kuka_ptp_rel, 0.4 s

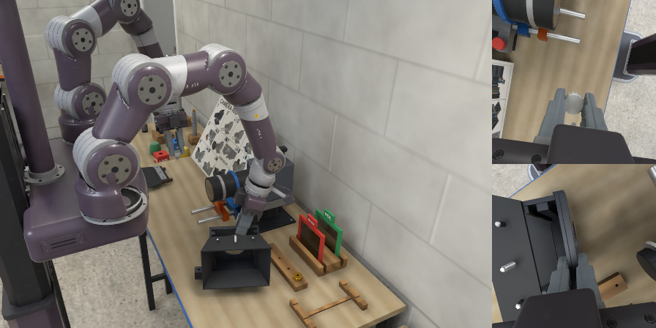R joints -5 33 43 82 13 39 -164, 381 -126 158, -29 12 -95, 38 93 0, 12. L joints 25 2 53 104 34 34 -144, 322 233 243, 1 -34 -94, -100 -2 0, 23. Torso joints 847. Base. Camera -12 -923 823, 40 79 -47, 89 -45 1

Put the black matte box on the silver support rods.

R: PTP_REL {A1 -11.43, A2 -18.20, A3 5.17, A4 19.60, A5 -0.55, A6 -14.76, A7 24.56}
R: GRIP(0.0)
L: GRIP(15.4)
